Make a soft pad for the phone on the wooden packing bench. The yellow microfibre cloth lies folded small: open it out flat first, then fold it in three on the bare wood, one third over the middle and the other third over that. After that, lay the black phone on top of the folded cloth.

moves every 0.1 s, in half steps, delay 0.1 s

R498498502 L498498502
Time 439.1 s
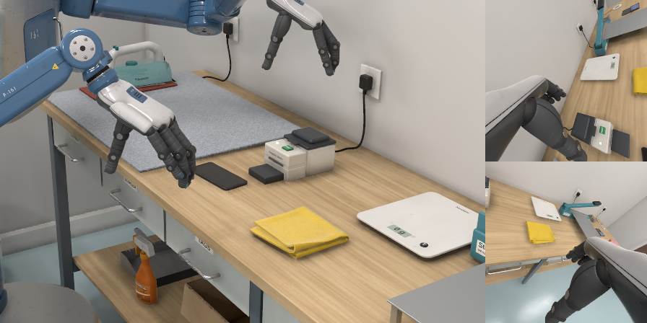C523 R455659622500600500598499479136t521485675i530648677m506649678r482650673l460647646e334647584 L538639744500600500402500522136t522515675i530352677m506351678r482350673l460353646e473628846

E489501
E464502
E432504
E408506
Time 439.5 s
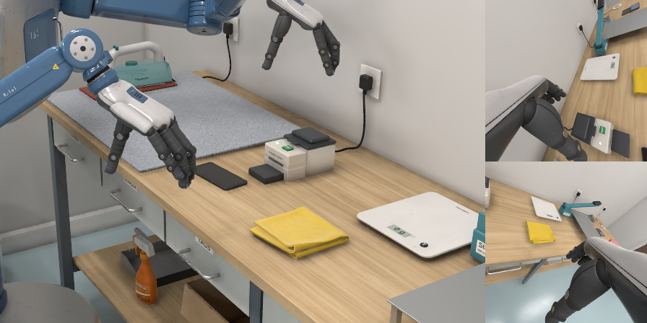C523 R455659622500600500598500479136t521485675i530648677m506649678r482650673l460647646e334647584 L538639744500600500402500522136t522515675i530352677m506351678r482350673l460353646e473628846

E404506
E424505
hold
L497498504
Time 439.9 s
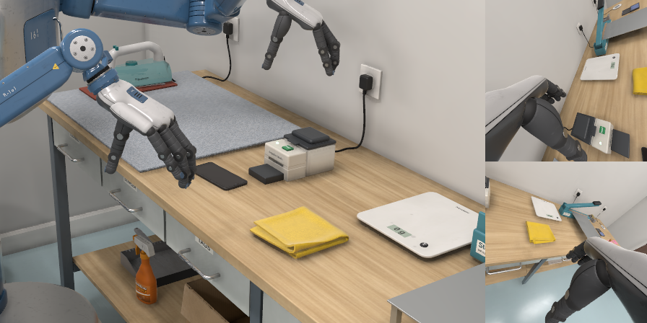C523 R455659622500600500598500479136t521485675i530648677m506649678r482650673l460647646e334647584 L538639744500600500402500522136t521515675i530352677m506351678r482350673l460353646e473628846

hold
hold
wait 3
Lm500501500
Li498500500m500521499r500512502l500502501
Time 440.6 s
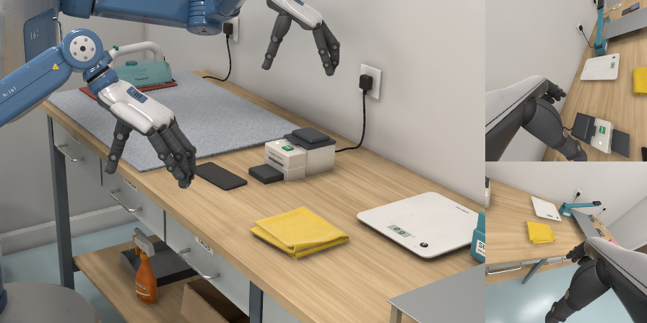C523 R455659622500600500598500479136t521485675i530648677m506649678r482650673l460647646e334647584 L538639744500600500402500522136t522515675i530352677m506351678r482350673l460353646e473628846

Li495500500m501566478r500553494l502528509
Li493500499m502575450r502587457l508572497
Li494500499m503553435r504569429l510585458
Lm502519455r502530441l506552433
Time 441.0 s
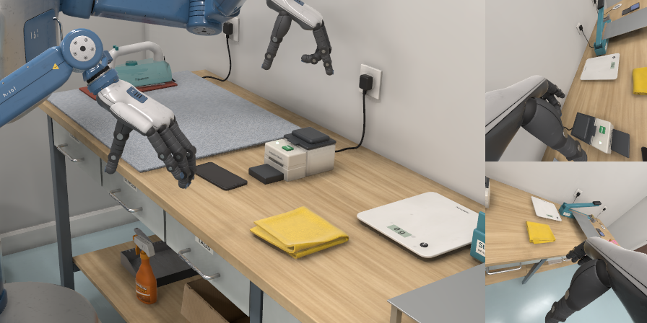C523 R455659622500600500598500479136t521485675i530648677m506649678r482650673l460647646e334647584 L538639744500600500402500522104t521516675i523352676m507428638r484431644l466414649e473628846

Lr501504469l502514453
Lm500501495r500500490l499498479
Lr500499495l500499495
Lr500500497l501499496
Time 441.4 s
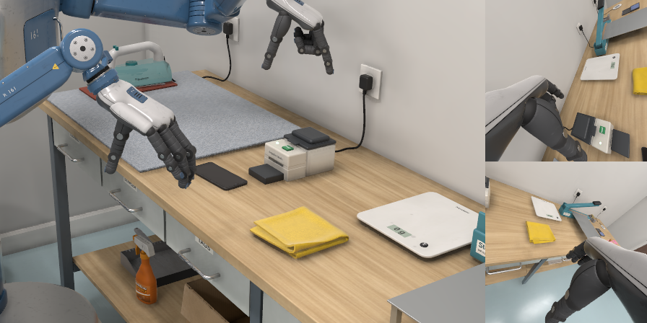C523 R455659622500600500598500479136t521485675i530648677m506649678r482650673l460647646e334647584 L538639744500600500402500522100t521516675i521352676m509438606r485444596l469445587e473628846

Lr500500498
hold
Ri498500500m500482499r500493501l500499500
Ri495500500m500444485r500461498l502479508
Ri493500499m502422452r502417467l507436502
Ri494500499m503441434r504422431l510414467
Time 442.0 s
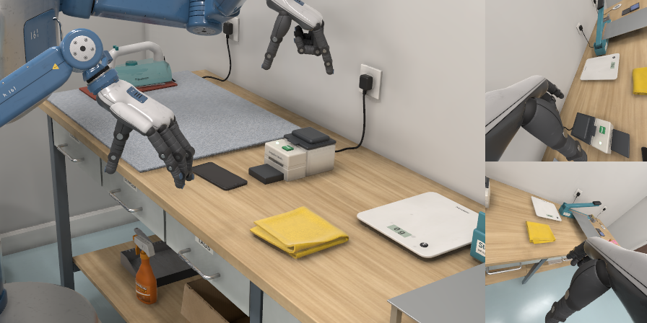C523 R455659622500600500598500479128t521485675i527648677m505620674r482633674l461640649e334647584 L538639744500600500402500522100t521516675i521352676m509438606r486443594l470444585e473628846

Rm503476450r502460431l506440435
Rr501493466l502481444
Rm500499494r501500493l500500474
Rr501500497l501500497
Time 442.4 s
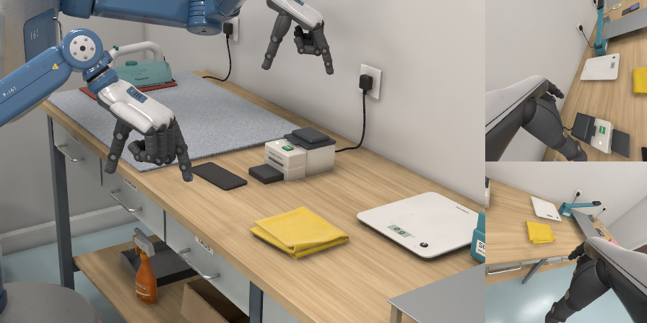C523 R455659622500600500598499479100t521484675i521648676m509562607r485556599l469554592e334647584 L538639744500600500402500522100t521516675i521352676m509438606r486443594l470444585e473628846

Rm500500499l501500497
Rr500500497l501501498
Rt500502501i500491502r500501497l500501497 L497498499t500498501i500510502
R501498502500496500500t500506501i500487502 L494504485499504498500t500494501i500513502
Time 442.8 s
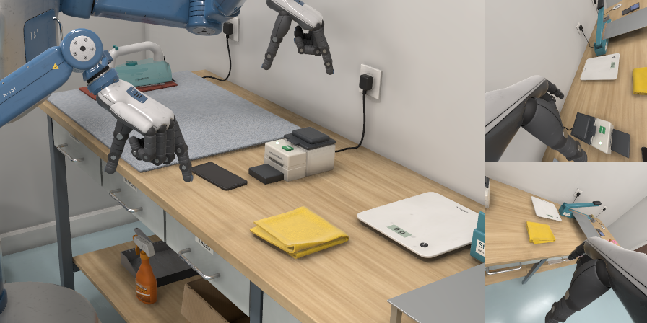C523 R455659622500600500598500479100t521484675i521648676m509562605r486556596l470555586e334647584 L538639744500600500402500522100t521516675i521352676m509438606r486443594l470444585e473628846

R507500500499492498500t500509501i500486501 L487510466499510498500t500491501i500513501
R513504499499488498500t500510501i500489500 L481518444499516498500t500490501i500510500
R517506497501488497500t500511501i500490500 L479522429499518498500t500489501i500510500
R517506497502486499500i500490500 L477526425499518498500i500510500
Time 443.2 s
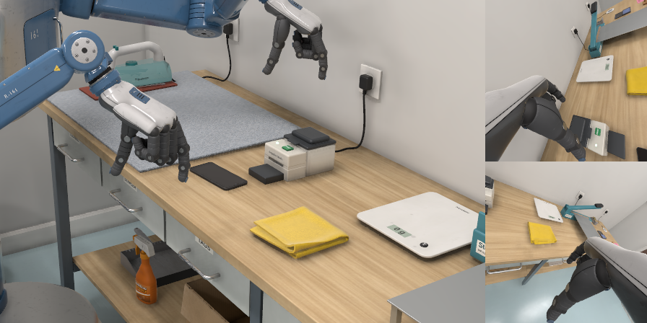C523 R456660621501600499599499484082t521493676i522631678m509562605r486557594l470555585e334647584 L536641737500600500404501528082t521507676i521369678m509438606r486443594l470444585e473630842

R517506497501486497500i500490500 L477526425497518499500t500498498i500510500
R518504499501486497500t500501498i500490500 L476524428497518499500t500499498i500510500
R518504499501486497500t500505499i500490500 L478526427496520498500t500495499i500510500e502514457
R518504499501484497500t500508500i500490500 L477524425498520497500t500491500i500511500e502510457
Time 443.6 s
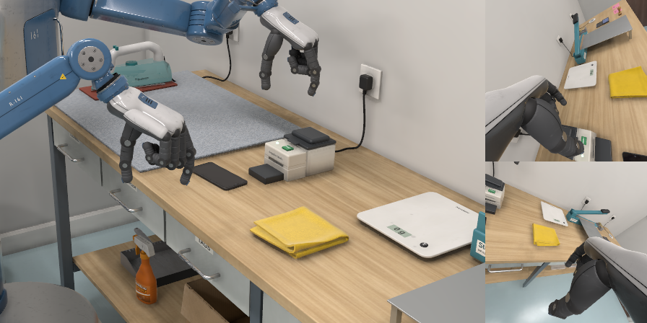C523 R460661620501600500600499494067t522501677i522617678m509562605r486557594l470555585e336649584 L532646721501600500408501540068t522499677i521382678m509438606r486443594l470444585e474633833

R517506497501484497500t500510500i500490500 L477524425498520497500t500490500i500511500
R517506497501486497500t500511500i500490500 L474524425496518498500t500490500i500510500
R517506497501486497500t500511500i500490500 L477524425496518498500t500489500i500510500
R519504501501486497500t500510500i500496500 L478524427496520498500t500489500i500504500
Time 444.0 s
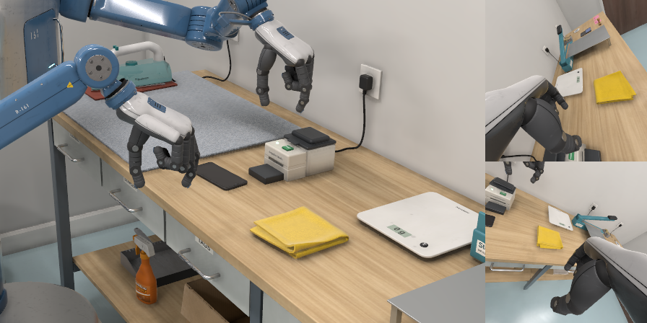C523 R464663619502600501600498505049t522513677i522604678m509562605r486557594l470555585e338650585 L527652705502600499415502553049t522487677i522396678m509439606r486443594l470444585e475635824

R518504499499486498500t500510500i500496500 L478524427496520498500t500489500i500504500
R518504499499486498500t500511500 L476526428496518498500t500490500
R517504497501486497500t500511500 L477524425496518498500t500489500e496506446
R518504499501486497500t500501500i500498500 L477524425496520498500t500499500
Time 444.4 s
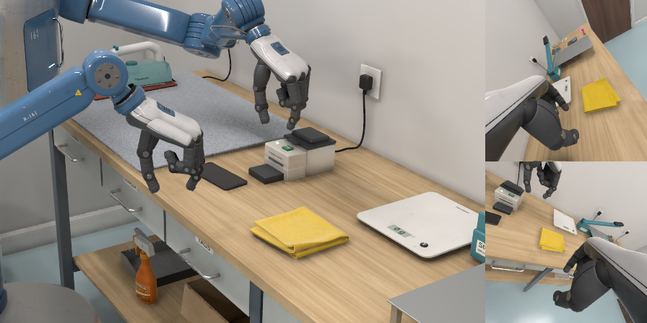C523 R469665619503600501599497515032t522526677i522598678m509562605r486557594l470555585e342652586 L523657690502600498423503564032t522473677i522402678m509439606r486443594l470444585e474638814

R517506497501486497500t500507498i500490498m500500498r500500497l501500498 L477524425496520498500t500493499i501510498m500500497r500499498l500500498
R518506499501484497500t499502500i499500500m500500501r499500500l501500500 L478526427496518498500t499499500i499501500m500499500r500499500l501500500
R517504497501486497500t499504500m500500501r500500501 L478526427496518498500t500496500
R518504499501486497500t500501500i500501500r500500501l500500501 L479528429496520498500t500495500i500502500m500500501r500500499l501500500
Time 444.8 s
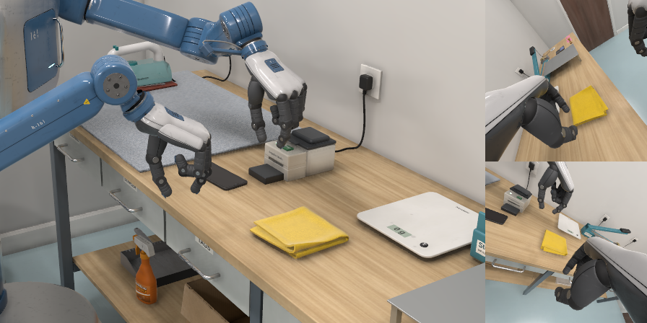C523 R473666618504600501597496525022t522534676i522592677m509562604r486557593l470555583e345654587 L519663674503600497432504574022t522466676i522407677m509438604r486443593l470444584e473638803

R518506499499486498500t501508498i501491498m500500497r500500497l500501498 L479534433496520498500t500501500i500499500r500501500
R518506499499484498500t500501500i500501500m499500500r499500500l500500501 L481540444496516498500t499500500l500501500
R518504499501486497500t500499501m500500501r500500501l500500501 L485546458496512498500m500500501r500500501l500500501
R518504499501486497500i499506501 L491546473t500499500
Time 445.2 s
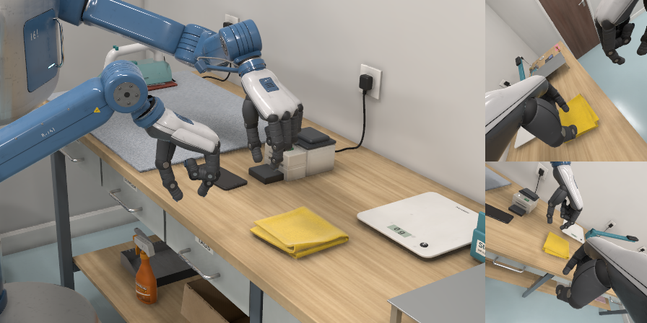C523 R477668617504600502593495536017t522539675i522591677m509562604r486557592l470556583e349655588 L515670660503600496443505582023t521465676i522404678m509438605r486443594l470445584e470641793

R518504499501486497500 L495548487
R517504497499486498500 L497550495e490524494
R518504499500486500500 L497550499
R518504499501484497500 L499550503
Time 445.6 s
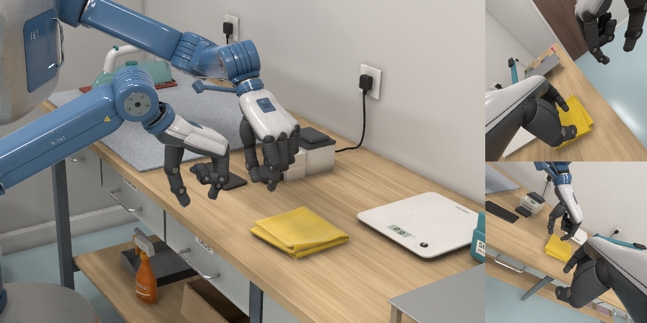C523 R481670616505600503589494546022t521536677i522597678m509562606r486557594l469556585e355657590 L514682655504600495445506583022t521465676i522403678m509438606r486443594l470444585e468647790

R518506499501486497500 L498548504
R512504497499490498500 L498538504
R509500499500492500500 L497524502
L499510503
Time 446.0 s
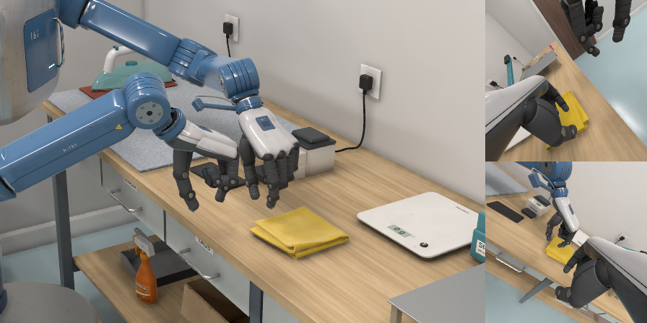C523 R485671615506600503584493553022t521536677i522597678m509562606r486557594l469556585e359658591 L514690655503600495445506583022t521465676i522403678m509438606r486443594l470444585e466651791

hold
hold
hold
hold
L498496504
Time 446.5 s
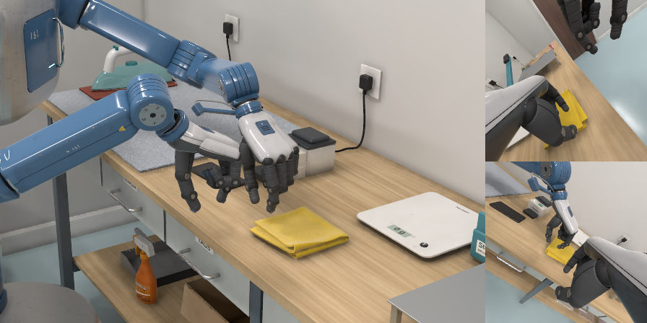C523 R485671615505600504583493555022t521536677i522597678m509562606r486557594l469556585e360658591 L514692655504600494445507583022t521465676i522403678m509438606r486443594l470444585e466652791

R498496504 L496494505
R496494505
L498496504
hold
hold
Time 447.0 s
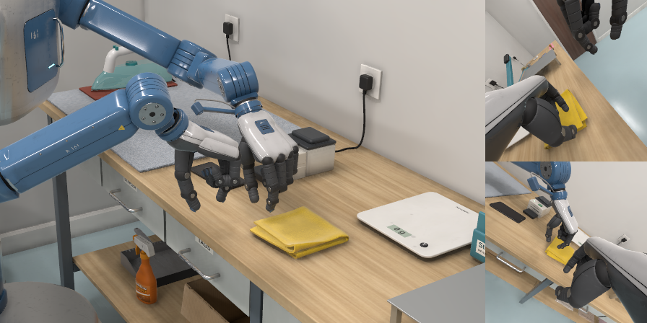C523 R485671615505600504583493555022t521536677i522597678m509562606r486557594l469556585e359658591 L514691655504600494445507583022t521465676i522403678m509438606r486443594l470444585e466652791

L498508501
L498518501
L498524501
L499520503
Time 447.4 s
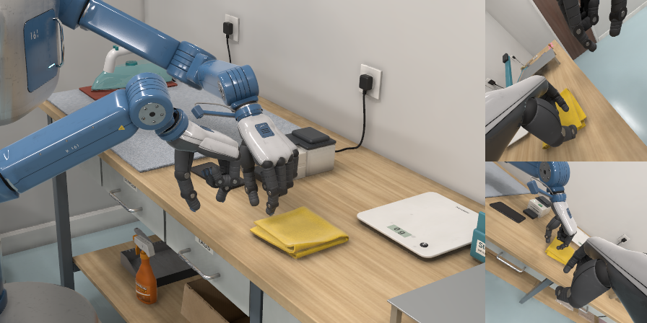C523 R485671615505600504583493555022t521536677i522597678m509562606r486557594l469556585e359658591 L514694655504600494445507583022t521465676i522403678m509438606r486443594l470444585e466652791

L497512502
hold
hold
L499496503
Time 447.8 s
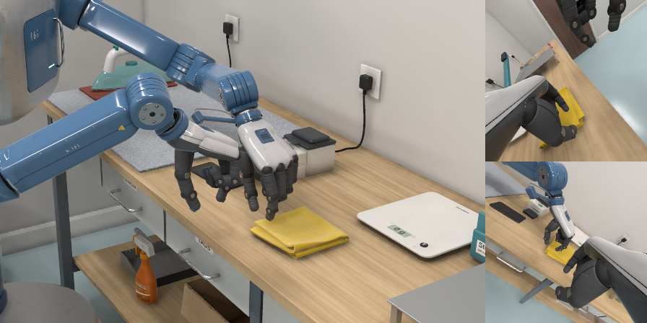C523 R485671615505600504583493555022t521536677i522597678m509562606r486557594l469556585e359658591 L514697655504600494445507583022t521465676i522403678m509438606r486443594l470444585e465654791

hold
L499498503
L499500503
L498504504
L497506502
L497504502
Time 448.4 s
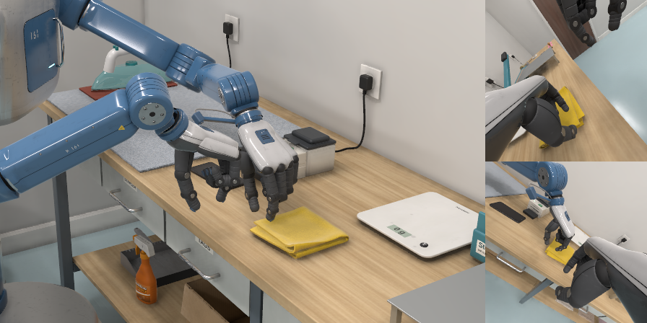C523 R485671615505600504583493555022t521536677i522597678m509562606r486557594l469556585e359658591 L514697655504600494445507583022t521465676i522403678m509438606r486443594l470444585e465654791

L498504501
L499504503
L499506503
L498504504
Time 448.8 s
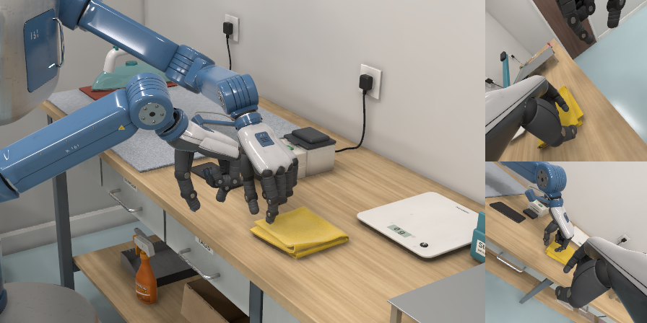C523 R485671615505600504583493555022t521536677i522597678m509562606r486557594l469556585e359658591 L514699655504600494445507583022t521465676i522403678m509438606r486443594l470444585e465655791

L498504504
L497504502
L498506501
L498506501
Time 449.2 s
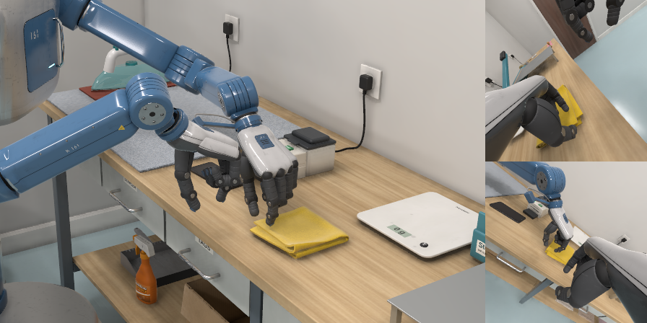C523 R485671615505600504583493555022t521536677i522597678m509562606r486557594l469556585e359658591 L514701655504600494445507583022t521465676i522403678m509438606r486443594l470444585e464656791

L499504503
L498504504
L498504504
L498506504
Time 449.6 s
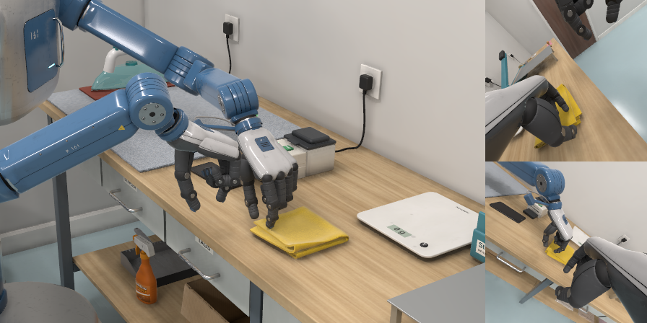C523 R485671615505600504583493555022t521536677i522597678m509562606r486557594l469556585e359658591 L514702655504600494445507583022t521465676i522403678m509438606r486443594l470444585e464657791

L498504501
L498504501
L498504501
L498506504e500496493
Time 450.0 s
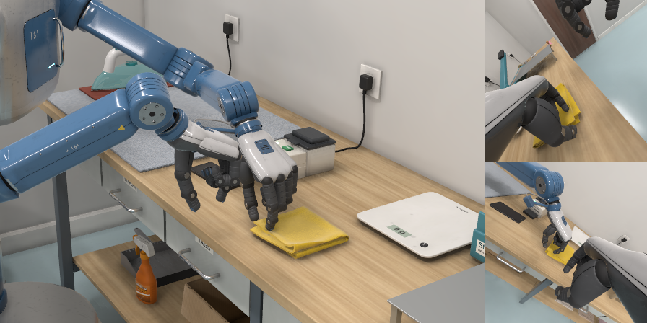C523 R485671615505600504583493555022t521536677i522597678m509562606r486557594l469556585e359658591 L514703655504600494445507583022t521465676i522403678m509438606r486443594l470444585e464657791

L498506504i499499500
hold
L499496503
hold
